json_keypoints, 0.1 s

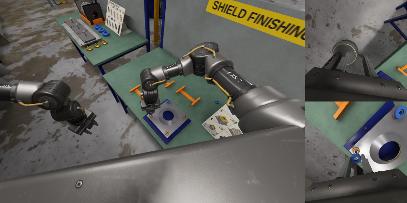R 436 -55 131, 0 0 -100, 0 -100 0, 29. L 362 279 192, 0 0 -100, 82 -57 0, 42. Base. Head -10 58. Camera 118 -12 772, 52 -9 -85, -17 -98 0
{"right": {"points": [436.1, -55.1, 251.2, 436.6, -30.6, 131.2, 436.4, -79.6, 131.2]}, "left": {"points": [361.8, 278.4, 311.6, 386.9, 261.2, 191.5, 336.3, 296.4, 191.7]}, "base": [0.0, 0.0, 0.000], "head": [-0.174, 1.012]}

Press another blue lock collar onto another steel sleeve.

{"right": {"points": [437.4, -55.7, 227.2, 438.1, -45.4, 107.2, 438.0, -65.9, 107.2]}, "left": {"points": [362.0, 278.8, 311.4, 387.0, 261.5, 191.4, 336.5, 296.7, 191.5]}, "base": [-0.2, 0.0, 0.000]}
